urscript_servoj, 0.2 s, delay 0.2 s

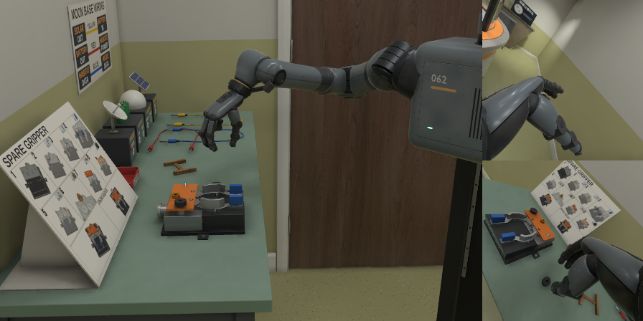R joints -45 57 47 132 64 -69 20, 362 -531 951, -1 0 -100, 97 -25 -1, 40, tips 17 19 124, 26 75 125, 6 75 125, -13 40 66. L joints -31 44 45 144 -116 43 -90, 445 285 1121, 71 -68 -21, -69 -73 3, 96, tips 17 13 122, 29 -106 123, 6 -107 125, -18 -107 121. Torso joints 605. Camera 1203 530 1396, -61 -72 -34, -76 65 -2
servoj([-0.7864, 0.9908, 0.8225, 2.3107, 1.1103, -1.2124, 0.3572]) # right
rq_move(150) # right
set_thumb([0.017, 0.019, 0.124]) # right
set_index([0.026, 0.075, 0.125]) # right
set_middle([0.006, 0.075, 0.125]) # right
set_ring([-0.013, 0.040, 0.066]) # right
servoj([-0.5419, 0.7659, 0.7767, 2.5096, -2.0261, 0.7563, -1.5723]) # left
rq_move(0) # left
set_thumb([0.017, 0.013, 0.122]) # left
set_index([0.029, -0.106, 0.123]) # left
set_middle([0.006, -0.107, 0.125]) # left
set_ring([-0.018, -0.107, 0.121]) # left
set_torso([0.605])

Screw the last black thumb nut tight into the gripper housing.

servoj([-0.7435, 0.9712, 0.6000, 2.1903, 0.9657, -1.0400, 0.3386]) # right
rq_move(151) # right
set_thumb([0.017, 0.020, 0.124]) # right
servoj([-0.5424, 0.7654, 0.7775, 2.5092, -2.0244, 0.7554, -1.5735]) # left
